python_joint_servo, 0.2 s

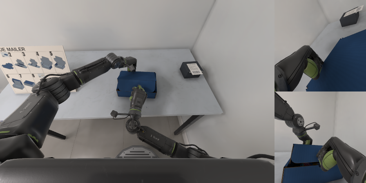R joints 10 7 -62 98 -82 -70 114, 464 18 922, 88 17 -44, 46 -46 76, 0, tips 21 44 80, 19 40 121, 6 43 74, -10 40 66, -22 39 60. L joints 65 21 -77 67 59 -34 16, 644 21 892, 15 -18 -97, -81 54 -23, 0, tips 21 -44 80, 18 -46 124, 6 -43 75, -10 -40 66, -23 -38 60. Torso joints 461. Base. Head 0 55. Camera 94 1 1419, 57 0 -82, 0 -100 0
right.servo_j([0.168, 0.114, -1.075, 1.708, -1.439, -1.228, 1.997])
right.gripper.move(0.000)
right.move_thumb(0.021, 0.044, 0.080)
right.move_index(0.019, 0.040, 0.121)
right.move_middle(0.006, 0.043, 0.074)
right.move_ring(-0.010, 0.040, 0.066)
right.move_little(-0.022, 0.039, 0.060)
left.servo_j([1.141, 0.367, -1.349, 1.163, 1.034, -0.597, 0.279])
left.gripper.move(0.000)
left.move_thumb(0.021, -0.044, 0.080)
left.move_index(0.018, -0.046, 0.124)
left.move_middle(0.006, -0.043, 0.075)
left.move_ring(-0.010, -0.040, 0.066)
left.move_little(-0.023, -0.038, 0.060)
torso.move(0.461)
base.move(0.000, 0.000, 0.000)
head.move(0.000, 0.961)

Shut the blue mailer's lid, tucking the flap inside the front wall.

right.servo_j([0.173, 0.113, -1.072, 1.695, -1.438, -1.224, 2.008])
right.move_index(0.017, 0.041, 0.122)
right.move_middle(0.006, 0.043, 0.075)
right.move_little(-0.023, 0.038, 0.061)
left.servo_j([1.134, 0.363, -1.353, 1.154, 1.035, -0.595, 0.275])
left.move_thumb(0.020, -0.044, 0.081)
left.move_index(0.017, -0.046, 0.124)
left.move_little(-0.022, -0.039, 0.061)
